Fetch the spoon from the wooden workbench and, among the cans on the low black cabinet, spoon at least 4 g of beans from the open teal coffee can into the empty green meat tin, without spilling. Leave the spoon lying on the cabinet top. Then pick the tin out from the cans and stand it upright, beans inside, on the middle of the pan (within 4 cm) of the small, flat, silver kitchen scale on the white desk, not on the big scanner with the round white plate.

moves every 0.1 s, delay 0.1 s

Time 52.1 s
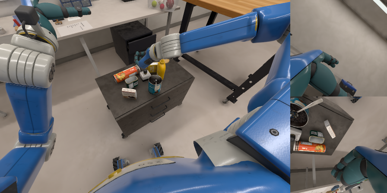C556 R492583376459518590448577462000t514548621i522549625m504545622e596522322 L448520347552499585580535451096t515512623i521394624m504394625e405599269 E482556

R500513499e500517499 L500513498e499516504
R500508499e500511499 L500508499e500511503
R499504498 L500504499e500506501
hold
hold
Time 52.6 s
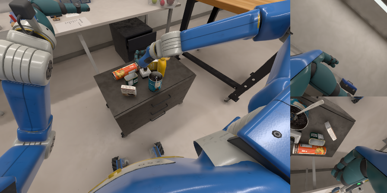C556 R492581375459517590448577462000t514548621i522549625m504545622e596522322 L448519347552499585580535451096t515512623i521394624m504394625e405599270 E482556

R500499499
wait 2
E500493
E502477
E503460
E503458
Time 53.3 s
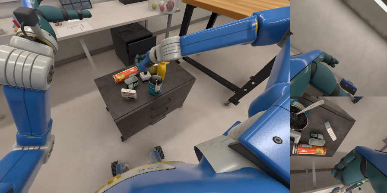C553 R493582375459518590448577462000t514548621i522549625m504545622e596523321 L449520347553499585580535451096t515512623i521394624m504394625e405600270 E482553

hold
hold
hold
hold
hold
hold
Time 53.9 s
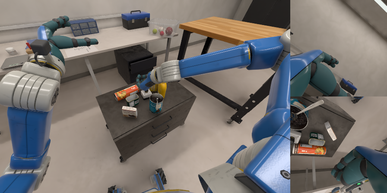C546 R494584373460518590448577462000t514548621i522549625m504545622e597525318 L450522345553499585579535450096t515512623i521394624m504394625e406602268 E483546

hold
R510508495502494499500t504517491i497484492m501497498
R522519491505487499500t502499499i499500499m500509502
R534528488507481498500t501476503i501520501m500524504
R539533486508477498500t501465504i500527501m500537504
R540535485509476497500m499531503
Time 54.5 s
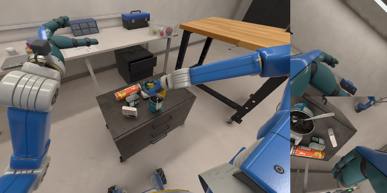C546 R503593369444513582458580458003t515540622i522558626m504558625e604527312 L450522345553499584579535450096t515512623i521394624m504394625e405602268 E483546

R540536485509475497500t500479501i498518499m500516499
R540536486509475497500i499509499m500505499
R540536486509475497500e505507497
R540537485508476497500i500502500e508519497
R539536485508476497500e508522498
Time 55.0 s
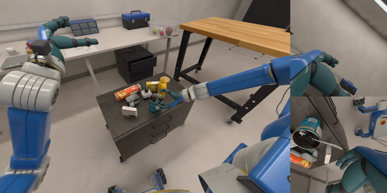C546 R523612361414505551481589458055t515512624i521582625m504582626e609525306 L450522345553499585579535450096t515512623i521394624m504394625e406602268 E483546

R530533489507480497500e502523505
R519532493506484498500e496520511
R504530498504490499500
R493526503502495499500
R488521504
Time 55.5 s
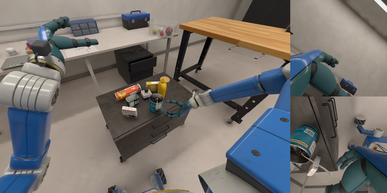C546 R532629356403504525495593464056t515511624i521582625m504582626e609536309 L450522345553499585579535450096t515512623i521394624m504394625e405602268 E483546

R488516503 L499499498
R493508502
R497502500
hold
hold
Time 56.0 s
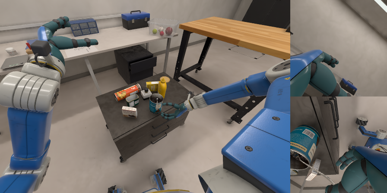C546 R529636358403504524495593464056t515511624i521582625m504582626e605542314 L450522345553499585579535450096t515512623i521394624m504394625e405602268 E483546

hold
hold
hold
R499498500
hold
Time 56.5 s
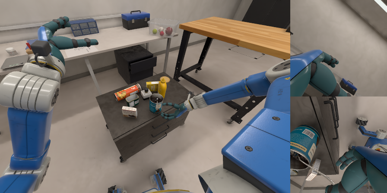C546 R529636358403505524495593464056t515511624i521582625m504582626e605542314 L450522345553499585579535450096t515512623i521394624m504394625e405602268 E483546

hold
R500498499
hold
hold
hold
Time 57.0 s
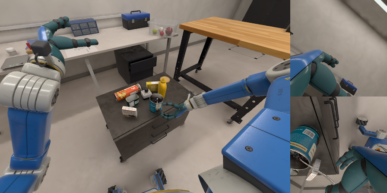C546 R529635358403505524495593464056t515511624i521582625m504582626e605542314 L450522345553499585579535450096t515512623i521394624m504394625e405602268 E483546

hold
hold
R493499503t500508500i500493500m500492500
R486500506t500513500i500488500m500488500
R481500508i500488500m500488500
